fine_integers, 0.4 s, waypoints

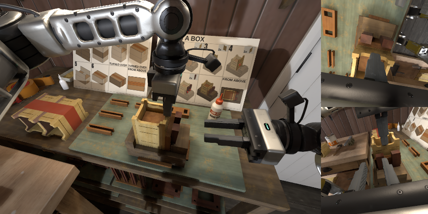R 344 -42 176, 0 98 -18, 100 0 1, 33. L 380 65 181, 0 0 -100, -100 -1 0, 0. Base. Head 14 42. Camera 121 20 430, 72 18 -67, 24 -97 0
34397,-4191,17561,-13362,-13512,-11240,3279,38014,6546,18110,22307,-22089,-23,0,0,0,0,2440,7320

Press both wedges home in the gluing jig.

34404,-4204,17504,-13337,-13512,-11228,3279,38009,6519,17504,22306,-22095,-43,12,-11,-1,2,2435,7317
